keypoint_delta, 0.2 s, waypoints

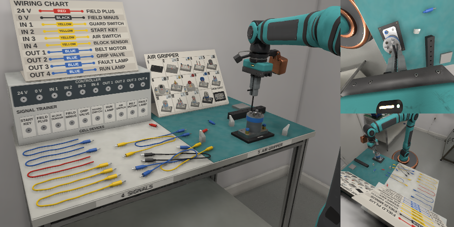R 330 311 1080, 0 100 0, -46 0 89, 4. Base. Camera 485, 1 35 94, 100 -2 0

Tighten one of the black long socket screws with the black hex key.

R499501500487500502515500498 B500500500
